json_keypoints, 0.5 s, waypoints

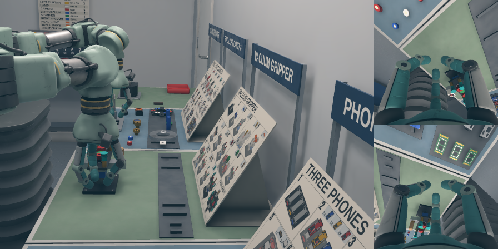R 385 -254 150, 0 0 -100, -99 17 0, 25, tips 0 -21 146, 18 11 147, -18 10 147. L 372 258 156, -1 -1 -100, 99 -12 -1, 26, tips 0 21 146, 18 -10 147, -18 -11 146. Base. Camera 504 -1087 523, 8 96 -28, 100 -7 4
{"right": {"points": [385.1, -253.7, 270.4, 407.2, -258.0, 150.3, 362.4, -250.1, 150.4], "thumb": [0.0, -20.9, 146.3], "index": [17.9, 10.6, 146.8], "middle": [-17.8, 10.3, 146.7]}, "left": {"points": [373.0, 259.7, 275.9, 394.6, 255.5, 155.7, 349.1, 261.0, 156.1], "thumb": [0.0, 20.7, 146.4], "index": [18.1, -10.3, 146.7], "middle": [-18.4, -10.7, 146.3]}, "base": [0.0, 0.0, 0.000]}

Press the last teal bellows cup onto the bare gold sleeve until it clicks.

{"right": {"points": [385.1, -253.2, 270.5, 407.1, -257.5, 150.5, 362.5, -249.7, 150.5], "thumb": [0.0, -20.3, 146.3], "index": [17.6, 10.5, 146.4], "middle": [-18.3, 9.9, 147.0]}, "left": {"points": [386.7, 327.2, 268.6, 408.7, 328.7, 148.5, 363.2, 325.8, 148.8], "thumb": [0.0, 20.1, 146.4], "index": [17.5, -10.6, 146.6], "middle": [-18.0, -10.1, 146.3]}, "base": [0.1, 0.0, 0.000]}
